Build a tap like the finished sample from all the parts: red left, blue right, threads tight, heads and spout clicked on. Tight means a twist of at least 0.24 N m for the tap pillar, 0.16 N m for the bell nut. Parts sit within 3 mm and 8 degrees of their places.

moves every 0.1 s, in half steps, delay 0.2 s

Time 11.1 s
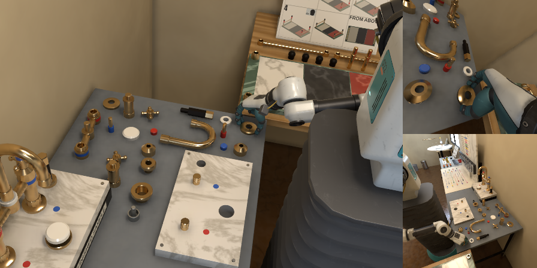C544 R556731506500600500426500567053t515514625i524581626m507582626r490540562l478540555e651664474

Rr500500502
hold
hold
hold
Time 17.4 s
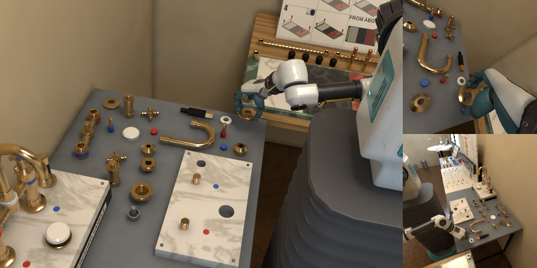C544 R551714504500600500426500568048t515515625i524578625m506578625r489543556l478542551e651659482

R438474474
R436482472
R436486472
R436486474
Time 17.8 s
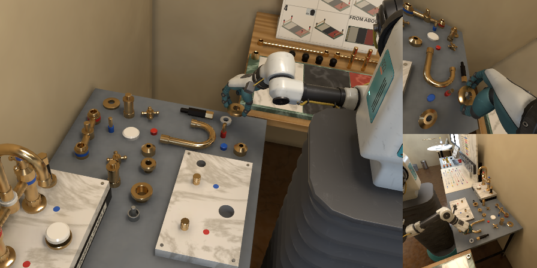C544 R540708500500600500426500568048t515515625i524577625m506578625r489543556l478542551e639670473

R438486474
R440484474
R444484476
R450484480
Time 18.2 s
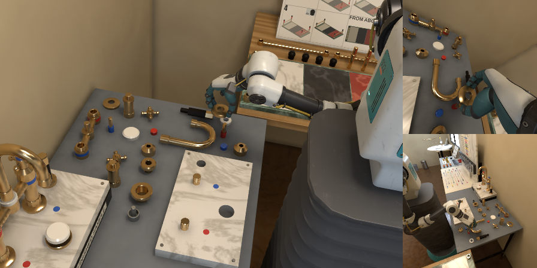C544 R528706495500600500426500567048t514515624i524577625m506578625r489543556l478542551e622679460

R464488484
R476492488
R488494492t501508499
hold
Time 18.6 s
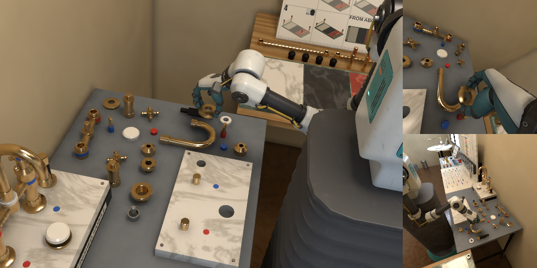C544 R519704491501600500426500567048t514515624i524577625m506578625r489543556l478542551e610681452

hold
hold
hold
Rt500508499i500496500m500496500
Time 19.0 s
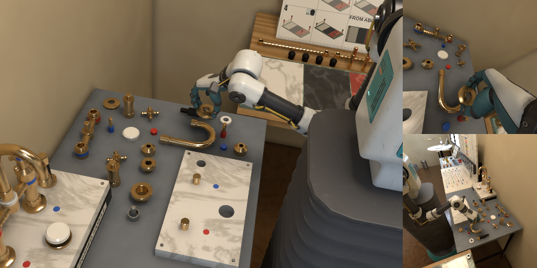C544 R518703491500600500426500567048t515514624i524577625m506578625r489543556l478542551e608681450

R502498498t500497501i500501501m500501502r501498510l501497509
hold
Ri500502500
Rr500500502l500500502
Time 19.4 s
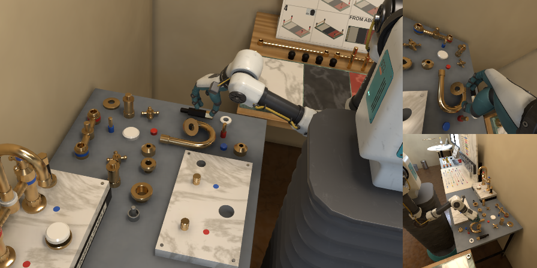C544 R519703491500600500426500567038t515521624i524574625m506574625r490541561l479540555e608681450

R500498498r500500501
hold
hold
hold
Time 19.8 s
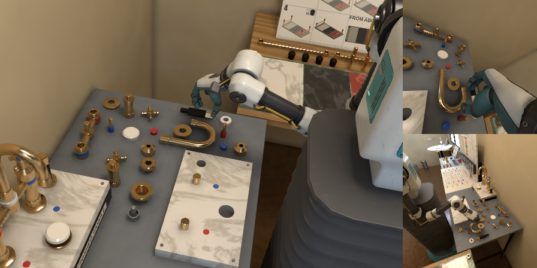C544 R519703491500600500426500567042t515518625i524575625m506575626r490540566l479539560e608681450

hold
hold
B499502501
B498508505
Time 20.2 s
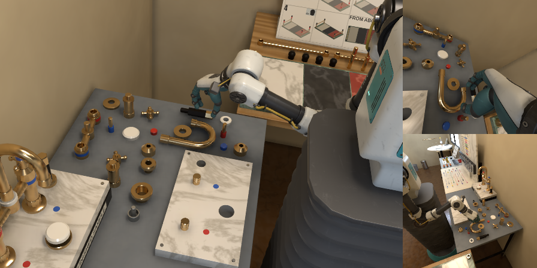C544 R519703491500600500426500568042t515518625i524575625m506575626r490540566l479539560e608681450

B495517511
B492527516
B490535521
B488541525
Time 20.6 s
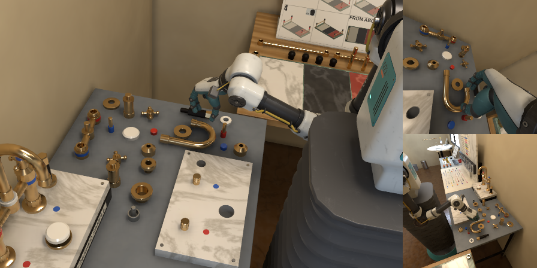C544 R517704485500600500425500566042t515518625i524575625m506575626r490540566l479539560e608681446

B486546528
B485550531
B485551532
B485552532
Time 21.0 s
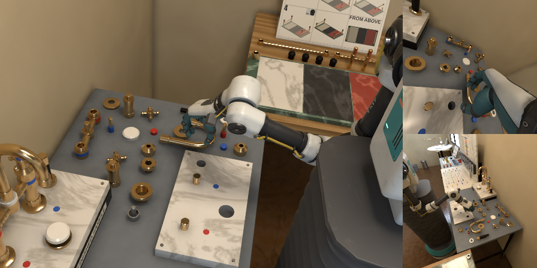C544 R513703457500600500420500560042t515518625i524575625m506575626r490540566l479539560e606681428

B485551531
B485548530
B487543526
B489537523
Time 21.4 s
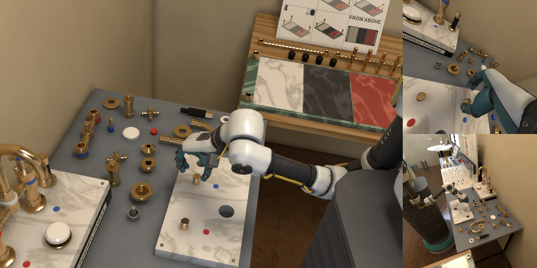C544 R511703425500600500414500552042t515518625i524575625m506575626r490540566l479539560e606681406

B491529518
B494521513
B497513508
hold
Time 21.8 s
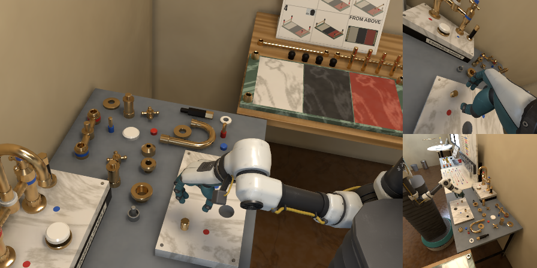C544 R512703403500600501411500546042t515518625i524575625m506575626r490540566l479539560e608681390

hold
hold
hold
hold
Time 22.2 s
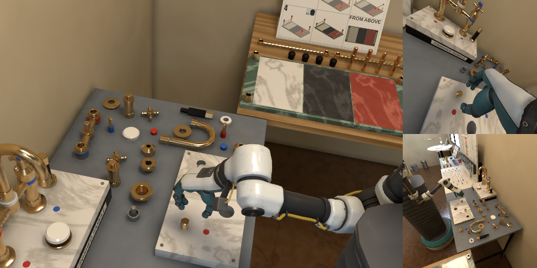C544 R511703401500600500411500545042t515518625i524575625m506575626r490540566l479539560e608681386

hold
hold
hold
hold
